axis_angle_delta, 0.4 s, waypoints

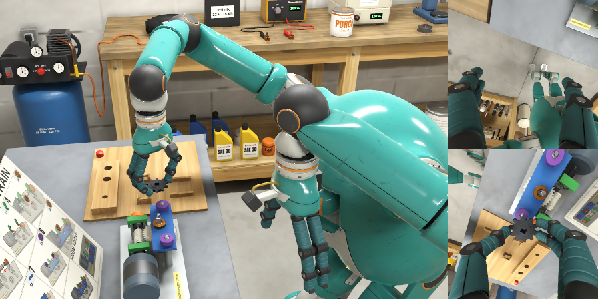R 493 -119 140, 0 -1 -100, 96 30 -1, 40, tips 0 -29 145, 12 28 147, -12 28 147. L 394 266 228, 0 0 -100, 0 -100 0, 126, tips 0 75 145, 12 -74 147, -12 -74 147. Base. Camera 716 741 742, -35 -79 -51, -91 41 -1

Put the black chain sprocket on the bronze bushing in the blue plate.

right position: 1.7 5.9 -0.8; rotation: 0.22 -0.10 0.97 2.9; gripper: 2.5; thumb: 0.0 1.0 -0.2; index: 0.0 -0.7 -0.1; middle: 0.0 -0.9 -0.2
left position: 0.0 0.0 0.0; rotation: -0.86 -0.51 -0.02 0.1
